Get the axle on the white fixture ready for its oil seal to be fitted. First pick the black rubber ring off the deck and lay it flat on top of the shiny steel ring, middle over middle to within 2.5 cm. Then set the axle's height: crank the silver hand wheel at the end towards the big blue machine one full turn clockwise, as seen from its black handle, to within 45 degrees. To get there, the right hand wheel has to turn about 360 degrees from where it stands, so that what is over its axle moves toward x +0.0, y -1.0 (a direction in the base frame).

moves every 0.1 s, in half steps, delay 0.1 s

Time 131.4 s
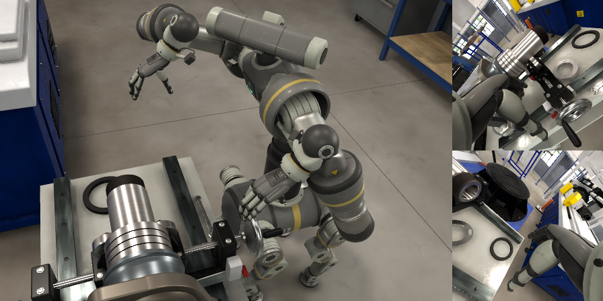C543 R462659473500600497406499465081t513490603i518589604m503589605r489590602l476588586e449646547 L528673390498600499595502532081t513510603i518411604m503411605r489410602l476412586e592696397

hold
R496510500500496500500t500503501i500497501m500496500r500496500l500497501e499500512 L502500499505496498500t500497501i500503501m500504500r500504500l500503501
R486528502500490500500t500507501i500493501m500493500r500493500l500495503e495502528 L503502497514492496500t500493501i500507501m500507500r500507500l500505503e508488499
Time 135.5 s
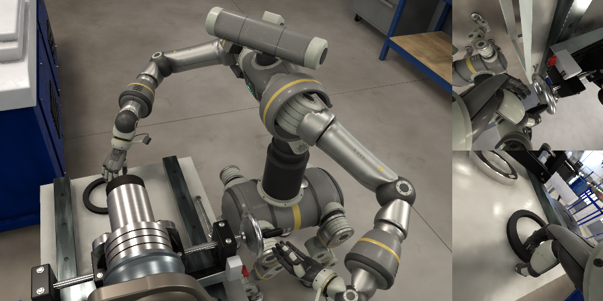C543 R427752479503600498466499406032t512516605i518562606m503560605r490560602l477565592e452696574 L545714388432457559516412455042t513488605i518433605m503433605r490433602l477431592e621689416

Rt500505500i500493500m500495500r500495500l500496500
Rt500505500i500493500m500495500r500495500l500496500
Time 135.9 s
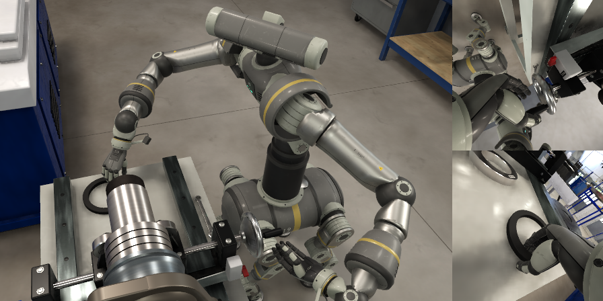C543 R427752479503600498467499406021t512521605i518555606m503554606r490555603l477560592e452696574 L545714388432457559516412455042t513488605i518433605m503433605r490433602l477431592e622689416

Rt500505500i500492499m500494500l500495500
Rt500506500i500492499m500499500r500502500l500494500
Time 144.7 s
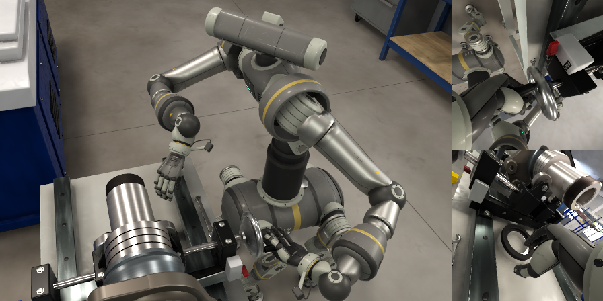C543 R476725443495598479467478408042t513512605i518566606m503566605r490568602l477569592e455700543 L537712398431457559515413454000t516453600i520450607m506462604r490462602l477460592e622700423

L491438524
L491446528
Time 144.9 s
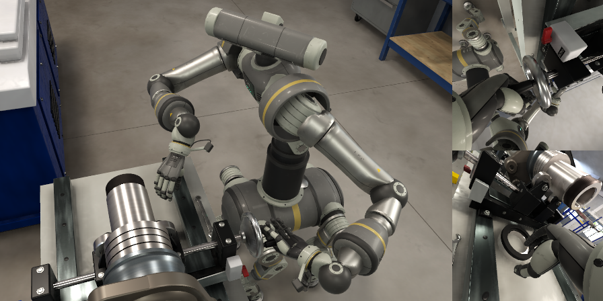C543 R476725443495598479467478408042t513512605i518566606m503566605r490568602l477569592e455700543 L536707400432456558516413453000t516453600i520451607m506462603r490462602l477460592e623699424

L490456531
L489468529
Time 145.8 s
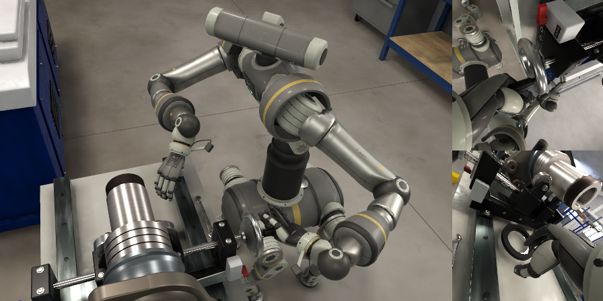C543 R476725443495598479467478408042t513512605i518566606m503566605r490568602l477569592e455700543 L535701404432456559516413454000t515454600i520451607m506462603r490462602l477460592e625698426

L502494505t499518504i498495499m499480503r498482502l497480502
L505494506t500532505i499483499m499468503r499469501l500471500
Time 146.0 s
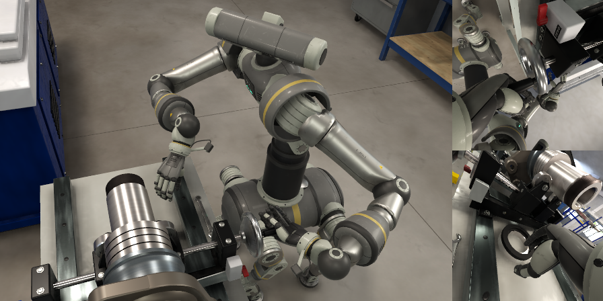C543 R476725443495598479467478408042t513512605i518566606m503566605r490568602l477569592e455700543 L535701404432456559516413454000t513453600i519452607m503463603r489460602l476458592e626698426

L519496513t499536505i498478499m499471503r500479500l502477498
L535498519i499481498m500485499r502489498
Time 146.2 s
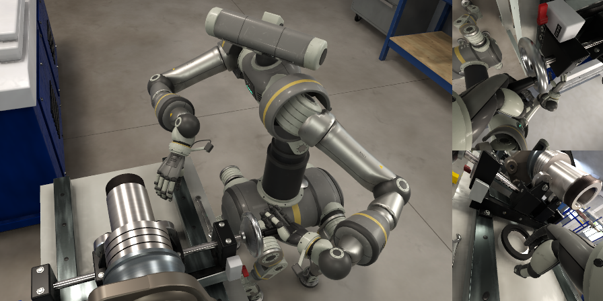C543 R476725443495598479467478408042t513512605i518566606m503566605r490568602l477569592e455700543 L536701405432456559517413454009t513468603i518446606m503445606r488444604l474441594e626698427

L556500523i500491499m501494499r501494498l502495499
L574498517i500498500
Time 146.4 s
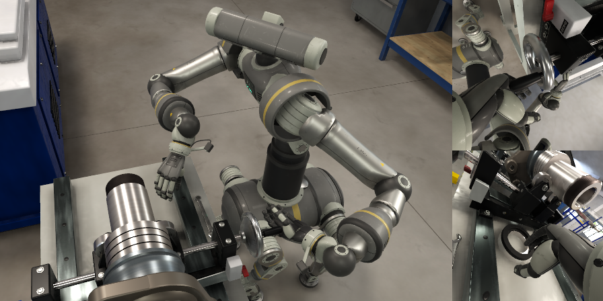C543 R476725443495598479467478408042t513512605i518566606m503566605r490568602l477569592e455700543 L540700407432457559516412455044t513488605i518431605m502431606r489433603l476430592e628698430

L577484496r500497500
L569472473
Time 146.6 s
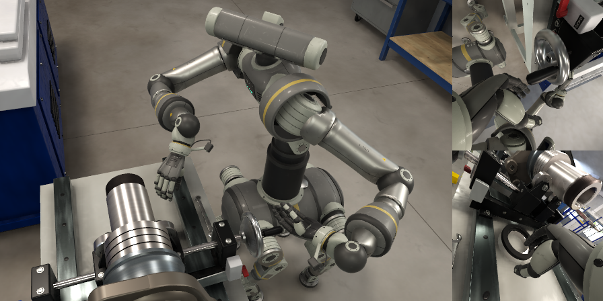C543 R476725443495598479467478408042t513512605i518566606m503566605r490568602l477569592e455700543 L548700409431457559516412455050t512491605i518429605m503430605r489430602l477428592e631697436

L551472468
L537480475
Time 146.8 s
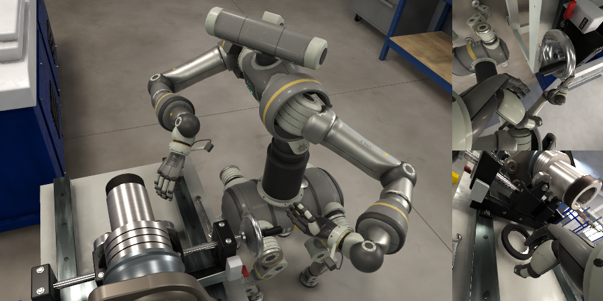C543 R476725443495598479467478408042t513512605i518566606m503566605r490568602l477569592e455700543 L555697406431458559516412455050t512492605i518429605m503429605r489429602l477428592e633695437

L518488487
L505496496
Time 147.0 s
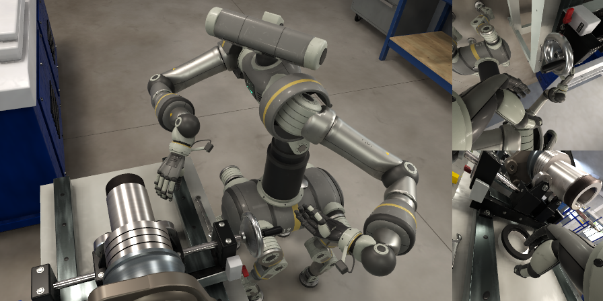C543 R476725443495598479467478408042t513512605i518566606m503566605r490568602l477569592e455700543 L559695404431458559516412455050t512492605i518429605m503429605r489429602l477428592e633693436

hold
hold
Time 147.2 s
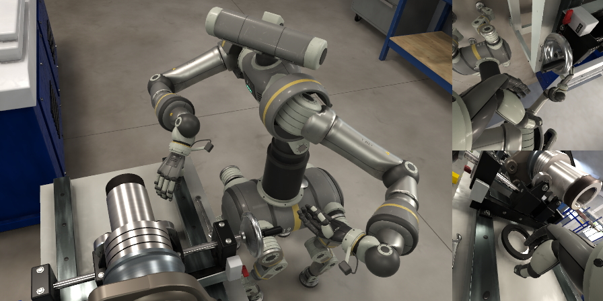C543 R476725443495598479467478408042t513512605i518566606m503566605r490568602l477569592e455700543 L560694403431458559516412455050t512492605i518429605m503429605r489429602l477428592e633693436

hold
hold
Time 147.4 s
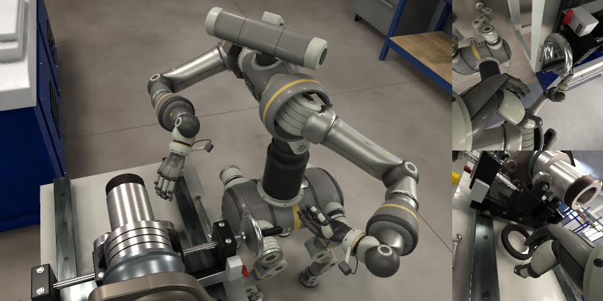C543 R476725443495598479467478408042t513512605i518566606m503566605r490568602l477569592e455700543 L560694402432457559516412455050t512492605i518429605m503429605r489429602l477428592e633693436

hold
hold
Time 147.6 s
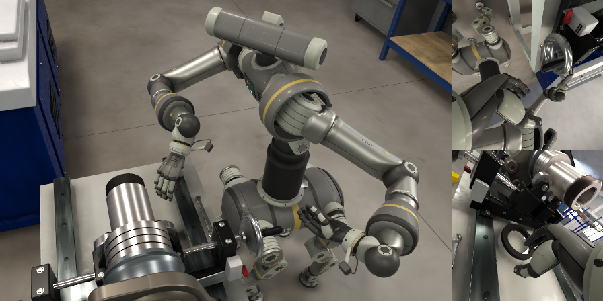C543 R476725443495598479467478408042t513512605i518566606m503566605r490568602l477569592e455700543 L560694402432457559516412455050t512492605i518429605m503429605r489429602l477428592e633693436

hold
hold
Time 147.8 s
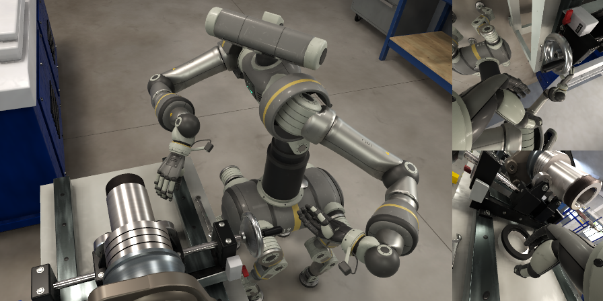C543 R476725443495598479467478408042t513512605i518566606m503566605r490568602l477569592e455700543 L560694402432457559516412455050t512492605i518429605m503429605r489429602l477428592e633693436

done
